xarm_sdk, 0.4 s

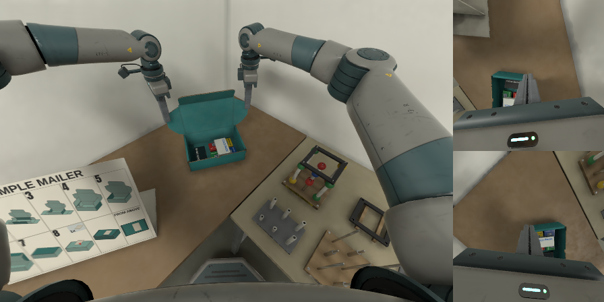R 757 -117 193, -1 -4 -100, -100 5 1, 2. L 677 224 195, -3 3 -100, 88 48 -2, 2. Base. Head -2 50. Camera 134 -2 627, 64 -2 -77, -4 -100 0
right.set_servo_cartesian([757.0, -117.5, 193.4, 179.3, -2.1, -92.6])
right.set_gripper_position(14)
left.set_servo_cartesian([676.7, 223.9, 195.5, -179.0, -2.4, 118.7])
left.set_gripper_position(12)
base.move(0.0, 0.0, 0.0)
head.move(-2.0, 50.0)

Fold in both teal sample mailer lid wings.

right.set_servo_cartesian([735.4, -113.8, 193.8, 180.0, -2.1, -112.7])
right.set_gripper_position(19)
left.set_servo_cartesian([659.6, 211.4, 194.3, -179.5, -2.7, 138.6])
left.set_gripper_position(1)
base.move(-0.1, 0.1, 0.0)
